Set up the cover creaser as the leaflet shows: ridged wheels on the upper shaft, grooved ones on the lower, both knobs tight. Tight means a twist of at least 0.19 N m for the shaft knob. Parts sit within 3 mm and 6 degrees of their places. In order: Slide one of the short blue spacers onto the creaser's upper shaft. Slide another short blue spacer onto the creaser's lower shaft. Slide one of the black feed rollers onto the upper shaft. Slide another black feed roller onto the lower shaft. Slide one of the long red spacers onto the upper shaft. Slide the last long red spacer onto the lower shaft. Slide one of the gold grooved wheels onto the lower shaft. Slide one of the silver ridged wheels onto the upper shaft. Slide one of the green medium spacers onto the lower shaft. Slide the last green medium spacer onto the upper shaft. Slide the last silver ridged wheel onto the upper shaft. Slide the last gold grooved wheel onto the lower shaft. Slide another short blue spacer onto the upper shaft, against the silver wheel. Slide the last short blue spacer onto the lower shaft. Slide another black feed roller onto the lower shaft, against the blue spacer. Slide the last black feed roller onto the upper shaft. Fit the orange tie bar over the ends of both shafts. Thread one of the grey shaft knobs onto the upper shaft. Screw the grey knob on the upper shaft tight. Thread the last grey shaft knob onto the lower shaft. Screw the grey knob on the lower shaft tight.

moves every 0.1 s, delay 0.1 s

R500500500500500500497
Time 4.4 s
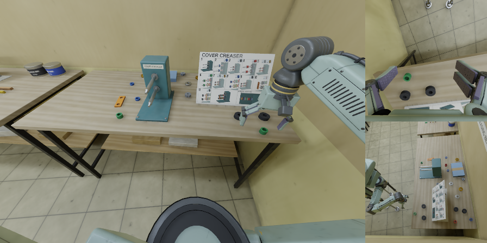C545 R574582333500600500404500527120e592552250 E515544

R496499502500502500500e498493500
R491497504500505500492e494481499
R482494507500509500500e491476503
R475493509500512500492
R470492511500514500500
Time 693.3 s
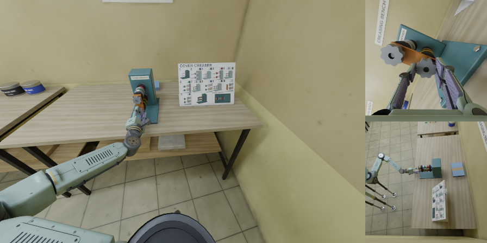C540 R439602396489499599525597503042e410563262 E488540

R500500499495500539500
R500500499495500540500
R500500500495500540500
R500500500495499538500
R500500500496499525500
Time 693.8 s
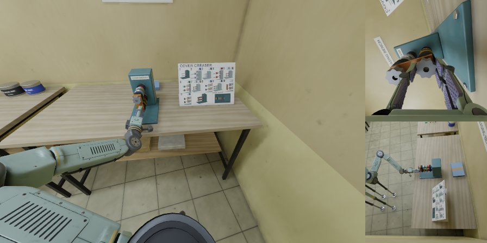C540 R439602396489500599450586495042e417544272 E488540

hold
R500500500499499501500
hold
R500500500500500500522
hold
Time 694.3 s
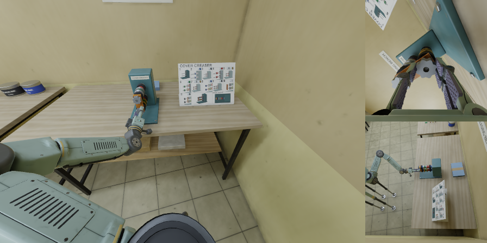C540 R439602396489499599442582494043e418543273 E488540

hold
hold
hold
hold
hold
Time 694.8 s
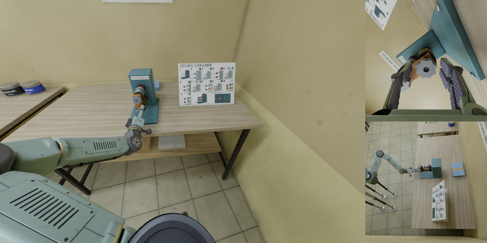C540 R439602396489500599443582494064e418543273 E488540

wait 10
R500500500501500493500
R500500500502500481500
R500500500503500472500
R500499500504500468500
R500500500504500467500
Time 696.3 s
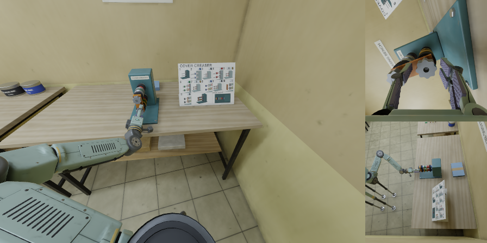C540 R439602396489500599479598498064e414550268 E488540

R500500500504500467500
R500500500504500468500
R500500500504500469500
R499500500504500468500
R500500500504500468500
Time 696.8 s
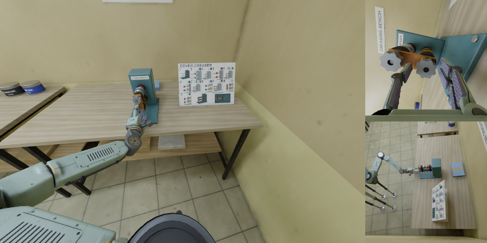C540 R439602396488500599530595504064e409566262 E488540

R500501499504500467500
R501501500504500468500
R500500500504500468500
R500499500504500469500
R500500500504500468500
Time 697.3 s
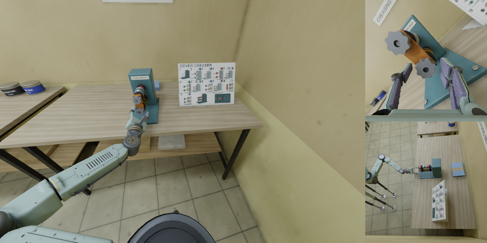C540 R439602396488500599581557510064e408583256 E488540

R500500500504500468500
R500500500504500468500
R500500500504500468500
R500500500504500468500
R499500500504500468500
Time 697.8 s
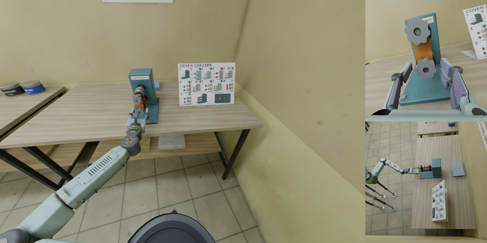C540 R439602396487500599599503513064e410600253 E488540

R500500500504500468500
R500500500504500468500
R500500500504500468500
R500501500504500468500
R500500500503500469500
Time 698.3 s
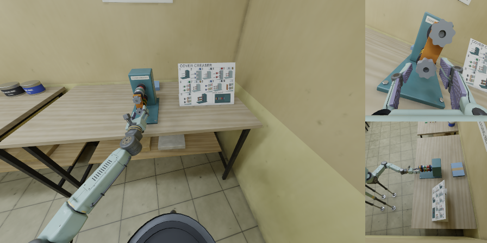C540 R439602396488500599587453511064e415616252 E488540

R500500500503500468500
R500500499504500468500
R500500500503500475500
R500500500502500488500
hold
